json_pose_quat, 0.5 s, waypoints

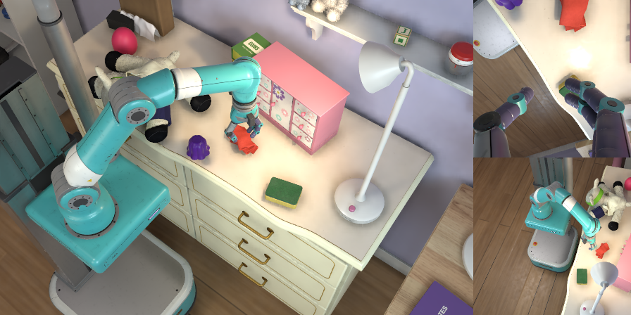R 290 385 992, 1 -1 -100, 44 90 -1, 33, tips 0 -28 122, 10 20 123, -10 20 123. Camera 758 -256 2062, -34 44 -83, 80 60 -1
{"arm": {"position": [0.290, 0.385, 0.992], "rotation": [0.004, 0.225, 0.974, -0.004], "gripper": 0.033, "thumb": [0.000, -0.028, 0.122], "index": [0.010, 0.020, 0.123], "middle": [-0.010, 0.020, 0.123]}}

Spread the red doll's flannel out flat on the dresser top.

{"arm": {"position": [0.219, 0.479, 0.962], "rotation": [0.002, 0.306, 0.952, 0.000], "gripper": 0.024, "thumb": [0.000, -0.022, 0.122], "index": [0.010, 0.018, 0.123], "middle": [-0.010, 0.018, 0.123]}}
